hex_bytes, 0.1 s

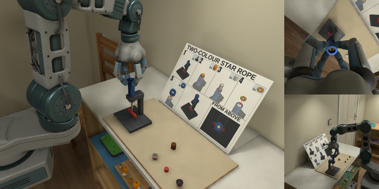R -44 450 778, 0 100 0, 52 0 -85, 29, tips 0 -23 157, 25 0 157, 0 25 156, -24 0 157. Camera 1440, 0 55 83, 100 0 0

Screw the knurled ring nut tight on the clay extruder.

7FF7FB8028007EDA89E95800800800800800800800800800800800800
